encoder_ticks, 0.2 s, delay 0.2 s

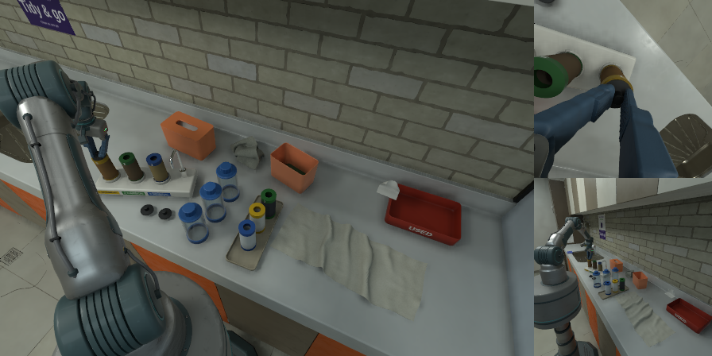R joints -60 57 68 13 50 23, 351 644 175, -10 17 -98, -49 85 19, 14. Torso joints 391. Base. Camera 49 -263 901, 56 33 -76, 53 -85 1
1363,2696,2825,2192,2614,2306,14,391,0,0,2048

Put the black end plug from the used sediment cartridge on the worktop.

1363,2686,2826,2190,2624,2309,5,391,0,0,2048
